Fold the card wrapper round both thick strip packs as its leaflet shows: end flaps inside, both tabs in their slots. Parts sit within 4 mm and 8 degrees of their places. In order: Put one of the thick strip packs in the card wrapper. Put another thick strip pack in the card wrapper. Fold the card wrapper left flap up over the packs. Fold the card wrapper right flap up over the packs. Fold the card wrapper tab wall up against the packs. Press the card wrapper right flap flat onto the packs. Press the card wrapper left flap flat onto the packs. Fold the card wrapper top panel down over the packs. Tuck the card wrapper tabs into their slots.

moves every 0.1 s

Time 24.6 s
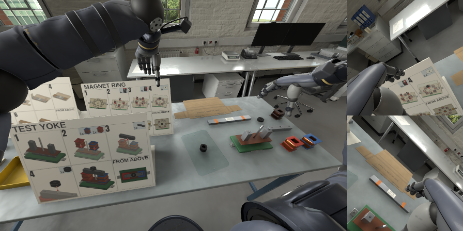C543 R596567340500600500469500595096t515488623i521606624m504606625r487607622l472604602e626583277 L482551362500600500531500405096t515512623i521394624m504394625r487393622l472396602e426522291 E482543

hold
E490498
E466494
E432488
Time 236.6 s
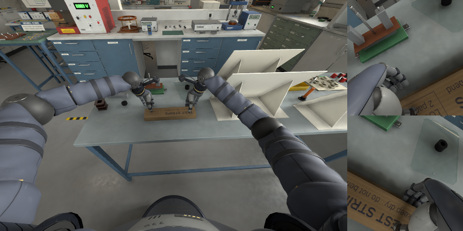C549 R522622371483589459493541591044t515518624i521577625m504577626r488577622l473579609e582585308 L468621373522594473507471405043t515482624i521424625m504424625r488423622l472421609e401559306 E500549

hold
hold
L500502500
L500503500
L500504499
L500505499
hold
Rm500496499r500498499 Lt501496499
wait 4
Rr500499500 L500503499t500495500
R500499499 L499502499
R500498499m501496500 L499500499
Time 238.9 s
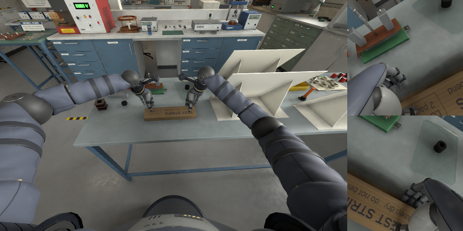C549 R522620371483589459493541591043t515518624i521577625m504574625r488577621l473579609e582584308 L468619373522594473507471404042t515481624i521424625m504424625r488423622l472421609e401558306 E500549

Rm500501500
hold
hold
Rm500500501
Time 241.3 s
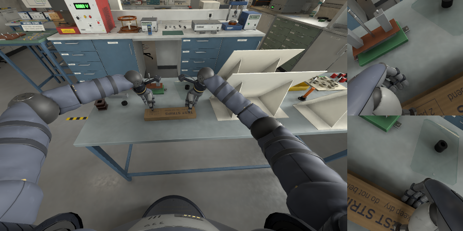C549 R522621372483589459493541591043t515518624i521577625m504576625r488577621l473579609e582585308 L470621376522594473507471405045t514484624i521424625m504424625r488423622l472421609e404559308 E500549

R498498510502500500500
R498498510503500500500m500501500
R498498510505500501500
R497498509507500501500 Lt502495500
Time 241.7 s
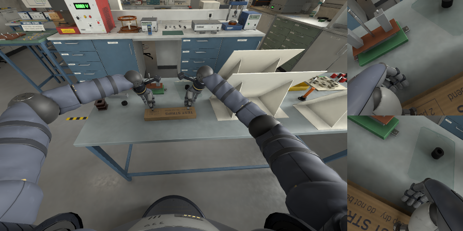C549 R521620377482592464493535593044t515518624i521577625m504576625r488577621l473579609e580584309 L470621376522594473507471405044t515483624i521424625m504424625r488423622l472421609e404559308 E500549

R497499507507500500500
R497500506506500500500
R498502504
R500503503
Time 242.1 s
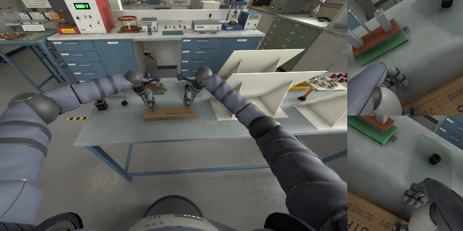C549 R520621379482594470493529595044t515518624i521577625m504576625r488577621l473579609e580585309 L470621376522594473507471405044t515483625i521424625m504424625r488423622l472421609e404559308 E500549

R500503502501500500500
R500501501
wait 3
R500501501 L501503500
R500502501 L501504500
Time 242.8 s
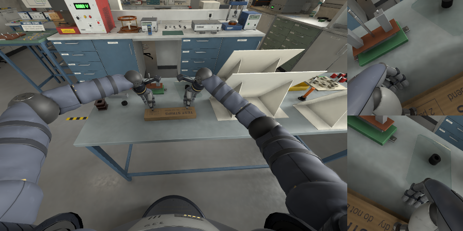C549 R520621380482594471493528596044t515518624i521577625m504576625r488577621l473579609e580585309 L470621376522594473507471405044t515483625i521424625m504424625r488423622l472421609e404559308 E500549

R500504500 L500506500t503495499
R500505500 L501507500
R500506500 L501508500
R500507500 L501509500
R500508500t500499501 Lt502494500
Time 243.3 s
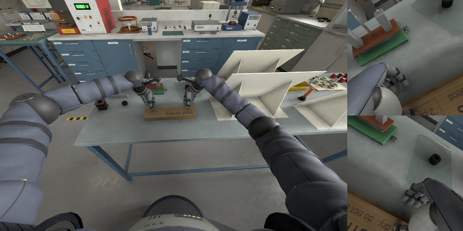C548 R520621380482594471493528596044t515517624i521577625m504576625r488577621l473579609e580585309 L470622377522594473506471405045t515484624i521424625m504424625r488423622l472421609e404560309 E500549

Lt502493500
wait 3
Lt502493500
hold
hold
R500507500 L501508500t502492500
L501507500
R500505499 L501505500
R500504499 L500504499
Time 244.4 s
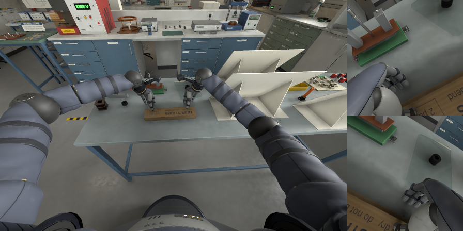C548 R520621380482594471493528596044t515517624i521577625m504576625r488577621l473579609e580585309 L470621376522594472506471405044t515483625i521424625m504424625r488423622l472421609e404559309 E500549

R500503500 L500503500
R501501500 L500502501
R500500500 L501500501
R500499500 L501499500t501494499
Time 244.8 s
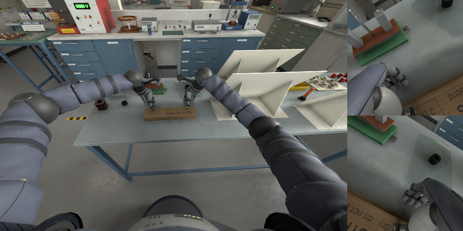C549 R520621380483594471493528596044t515517625i521577625m504576625r488577621l473579609e580585309 L470621376522594473507471405042t516481625i521424625m504424625r488423622l472421609e404559308 E500549

R500498500 L501499500
R501497500 L501498500t500499499
R500497500 L501497500
R500498500t500501500 L501497500t499505500
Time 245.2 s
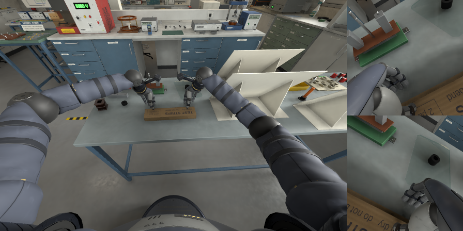C549 R520620380482594471493528596045t515517625i521577625m504576625r488577621l473579609e580584308 L470620376521594473507471404038t517477624i521424625m504424625r488423622l472421609e404559308 E500549

Lt499505501
Lt499505501
hold
hold
hold
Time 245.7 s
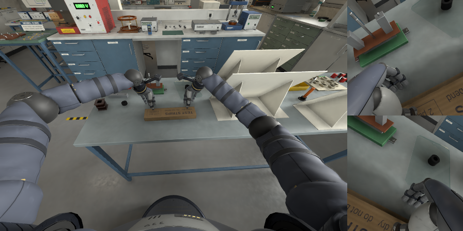C549 R520620380482594471493528596044t515517625i521577625m504576625r488577621l473579609e580584308 L470620376522594473507471404044t516483625i521424625m504424625r488423622l472421609e404559308 E500549

R501491500t500492499i500508500m500508500r500508500l500508500 L499491500t499508500i500492500m500492501r500492500l500492500
R501481499501500501500t500483500i500516500m500517500r500516500l500513499 L498482499501499500500t499517500i500483500m500483501r500485500l501487499
R501475497502500501500t500478500i500519500m500522500r500519501l500517496 L497477497502499500500t500522500i500481500m500480501r500479500l501484496
R500474494502500500500r500515500e507489502 L497477495502500501500i500487500m500484500r500486499
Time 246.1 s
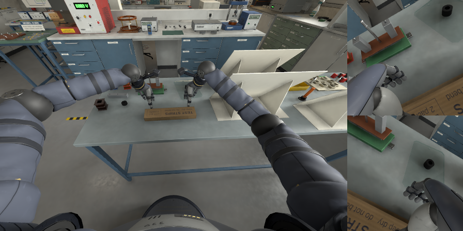C549 R520613379482594472493527596074t515502625i521591626m504592626r487592622l472592608e581582309 L469613375522594475508473404074t515498625i521408626m504409626r488408622l472408608e402556307 E500549

R501476492503500500500i500508500l500507497 L498479493503500501500i500492500m500492499r500492499l500493497
R503480488503500500500 L499482489503500500500r500497500
R505482480503500500500 L497483484503500500500
R506481472504500501500 L495483478503500500500
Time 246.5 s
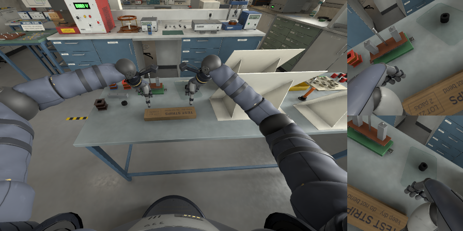C549 R522602372482596478493521598090t515494625i521599626m504600625r487600622l472599605e587580308 L468604369521596480508478403091t515506625i521400626m504401625r488400622l472401605e397552304 E500549

R508482464504500501500 L494483470504500500500
R511484457504500500500 L492483464504501500500
R512486454504500500500 L490486461504501500500
R512488455503500500500 L488489460504500501500
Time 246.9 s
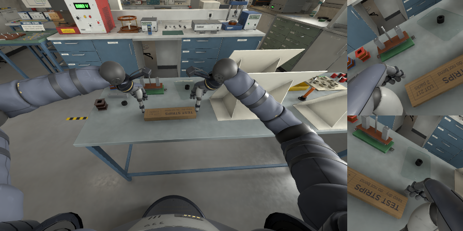C549 R526595354481597486493513599090t515494625i521599626m504600625r487600622l472599605e599582301 L464597354521597487507485401090t515506625i521400626m504401625r488400622l472401605e387549295 E500549

R514490458503499500500 L487491461503500501500e477493475
R517492462503499500500 L487492464
R520494467503500501500 L485493468501500500500
R522495472503500501500 L482494473
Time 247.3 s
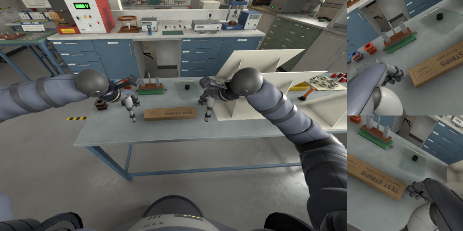C549 R534592338480598492493507599090t515494625i521599626m504600625r487600622l472599605e610583291 L457594339520597491508489401090t515506625i521400626m504401625r488400622l472401605e377547284 E500549

R526496475502500500500e530492472 L479496476
R530497477502500500500 L477498477500500500500
R531497480502500500500 L476498479
R531497483502499500500 L476497482
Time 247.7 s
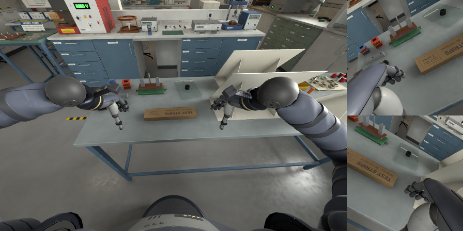C549 R547590328480598496493503600090t515494625i521599626m504600625r487600622l472599605e624578277 L447592329520598491508490401090t515506625i521400626m504401625r488400622l472401605e369548270 E500549

R530499486502499500500 L476497484500501500500
R528501487502500500500 L477497485
R525501489 L480498487
R522500492501500500500 L483500490
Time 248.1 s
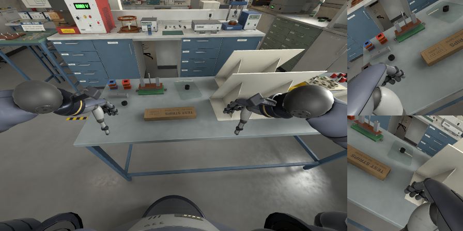C549 R559591323480598498493500600090t515494625i521599626m504600625r487600622l472599605e635570258 L438591323521598492507490401090t515506625i521400626m504401625r488400622l472401605e364550256 E500549

R513500496 L490501495
hold
hold
hold
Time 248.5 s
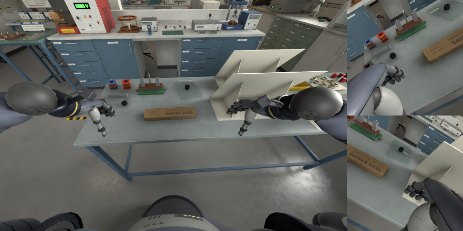C549 R561591322480598499493500600090t515494625i521599626m504600625r487600622l472599605e637565252 L436592322520597491507490401090t515506625i521400626m504401625r488400622l472401605e363550252 E500549

hold
hold
hold
R500500499
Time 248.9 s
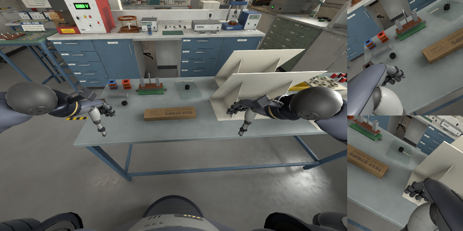C549 R561591322480598499493500600090t515494625i521599626m504600625r487600622l472599605e637565253 L436592322520597491507490401090t515506625i521400626m504401625r488400622l472401605e363550252 E500549

hold
hold
hold
hold
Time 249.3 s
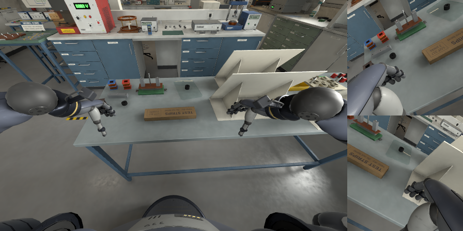C549 R561591322480598499493500600090t515494625i521599626m504600625r487600622l472599605e637565252 L436592322520598491507490401090t515506625i521400626m504401625r488400622l472401605e363550252 E500549

hold
hold
hold
hold
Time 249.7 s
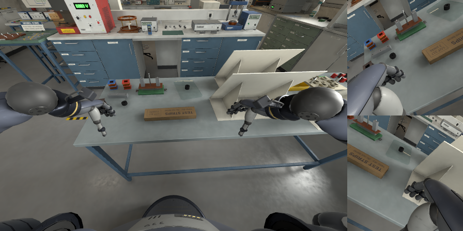C549 R561591322480598499493500600090t515494625i521599626m504600625r487600622l472599605e637565252 L436592322520598491507490401090t515506625i521400626m504401625r488400622l472401605e363550252 E500549

hold
hold
hold
hold
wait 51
done
